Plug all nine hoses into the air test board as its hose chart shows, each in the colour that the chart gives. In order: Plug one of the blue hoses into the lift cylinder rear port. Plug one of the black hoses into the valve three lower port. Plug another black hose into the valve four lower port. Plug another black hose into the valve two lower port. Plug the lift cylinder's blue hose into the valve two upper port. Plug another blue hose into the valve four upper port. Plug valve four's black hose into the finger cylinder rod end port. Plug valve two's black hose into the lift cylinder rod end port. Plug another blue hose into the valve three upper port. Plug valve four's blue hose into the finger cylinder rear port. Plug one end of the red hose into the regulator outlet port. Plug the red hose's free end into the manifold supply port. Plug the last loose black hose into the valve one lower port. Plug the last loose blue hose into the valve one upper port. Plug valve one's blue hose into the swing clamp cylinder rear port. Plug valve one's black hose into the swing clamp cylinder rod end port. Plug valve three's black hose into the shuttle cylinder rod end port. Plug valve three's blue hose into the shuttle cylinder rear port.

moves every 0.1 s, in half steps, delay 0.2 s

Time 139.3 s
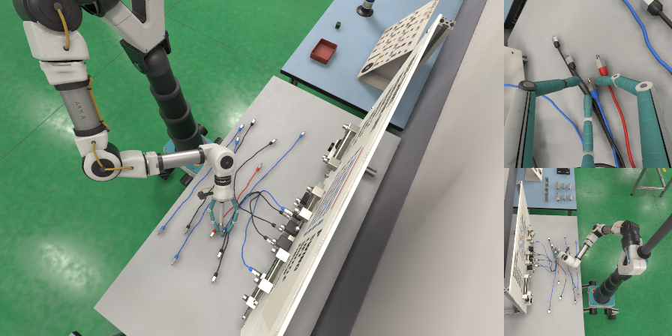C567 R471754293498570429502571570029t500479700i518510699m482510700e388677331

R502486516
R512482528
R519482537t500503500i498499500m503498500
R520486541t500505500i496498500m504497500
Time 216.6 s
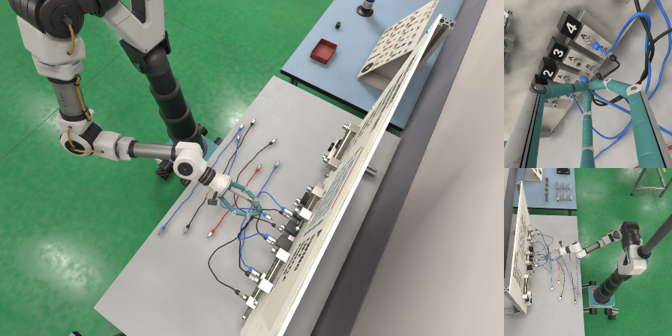C567 R506723304579546460458589519000t500495697i505503698m494502697e361688356

hold
R502498500
hold
hold
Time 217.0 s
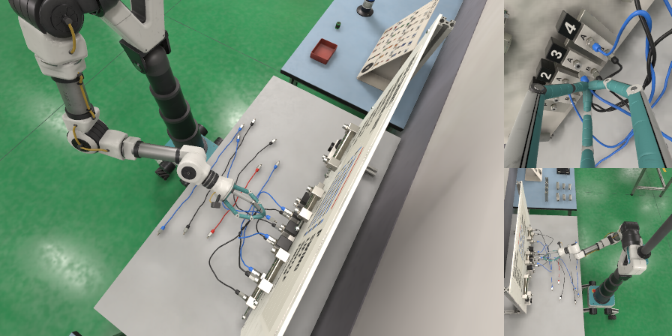C567 R508725302580544459460590518000t500495697i505503698m494502697e364690360

hold
R504496499
R511496494
R516496488
R518496488
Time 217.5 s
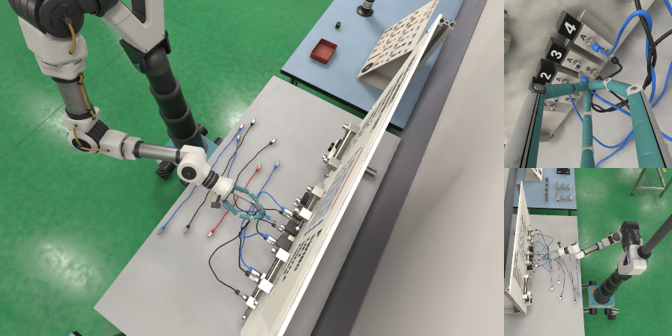C567 R508725302580544459460590518000t500495697i505503698m494502697e364690360

R518496488
R517496492500500498500
R515498496498502498500
R514498500499504496500
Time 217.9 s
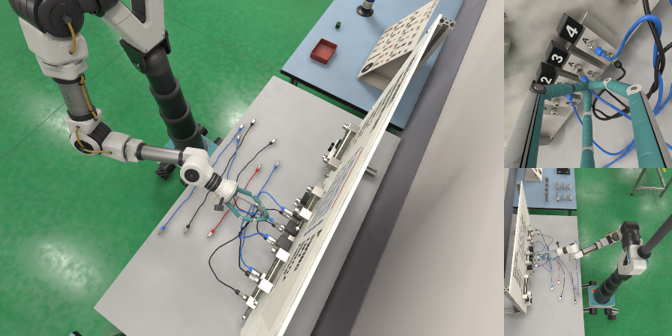C567 R511724300580544459460590518000t500495697i505503698m494502697e367689358

hold
R508496499
R505496497498502500500
hold
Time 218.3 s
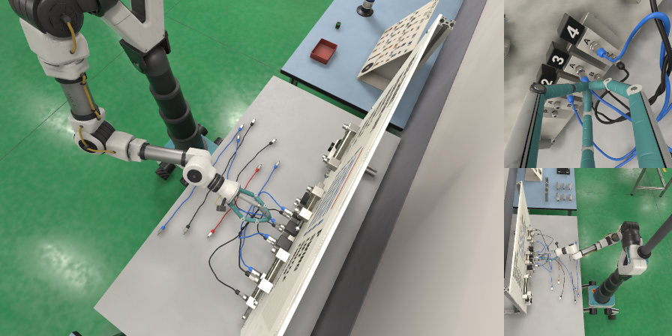C567 R513725299580542458462591518000t500496697i505503698m494502697e370691360

R504496499
hold
R507496497
R511496494
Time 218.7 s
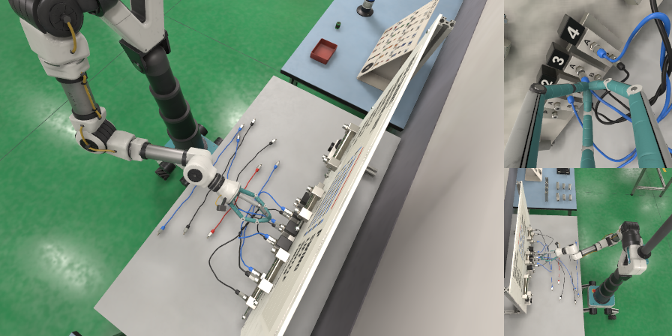C567 R513725299580542457462591518000t500496697i505503698m494503697e370691360

R515494492
R520492489
R522492487
R524490485
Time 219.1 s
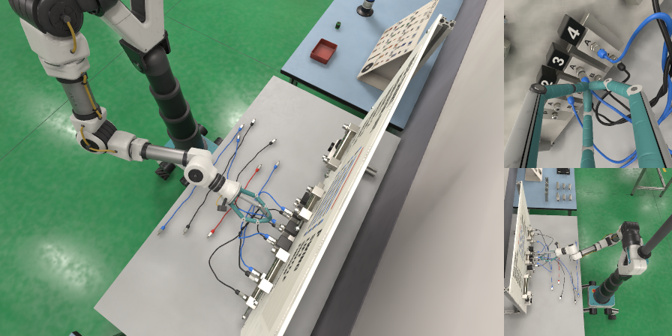C567 R513725299580542457462591518000t500497697i505504698m494503697e371691360

R525490483
R527488484m520487491
R525490483
hold
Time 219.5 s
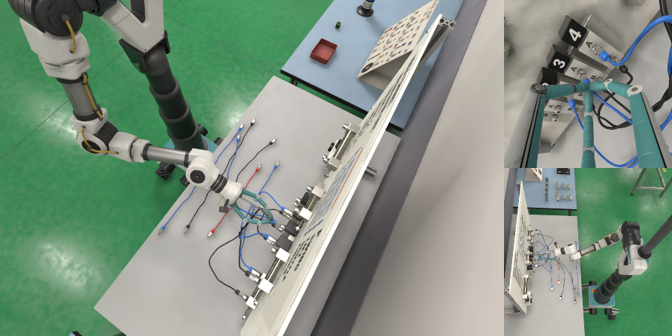C567 R515724297580543457461590518000t500498696i504505698m495504697e372690358

R518490490
hold
hold
R511492494
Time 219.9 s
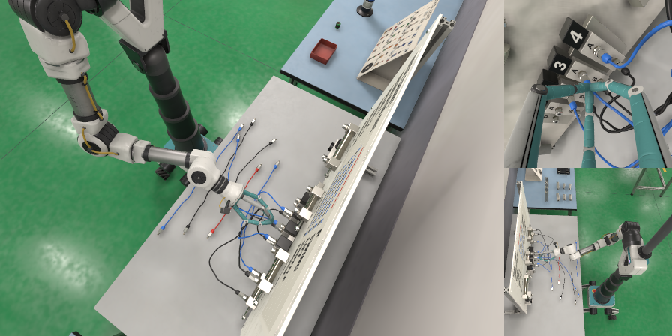C567 R516724297579543457461590518000t500499696i504506698m495506697e373690357

R504494499
R497496504e494504515
R493496507
R490498511
R488498510498500498500
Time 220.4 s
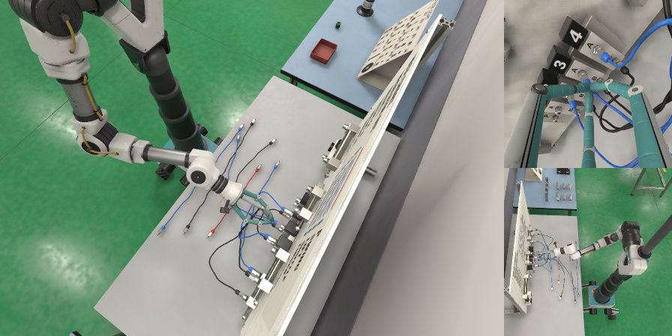C567 R515724297580543457461590518000t500499696i504506698m495505697e372690358

R489498508
hold
hold
hold
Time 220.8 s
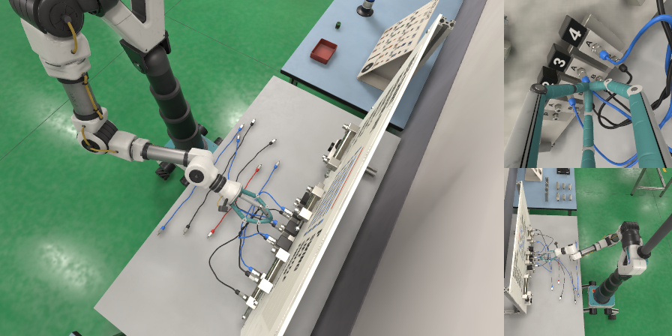C567 R514724298580542457462591518000t500497697i504504698m495504697e371691360

R495496505t500511495i482489491m518489492
R497496506t500502499i493495496m508495497
R497496504t500492502i505502500m496502501
Rt500489502i509504501m492505502
Rt500490502i508505501m492506502
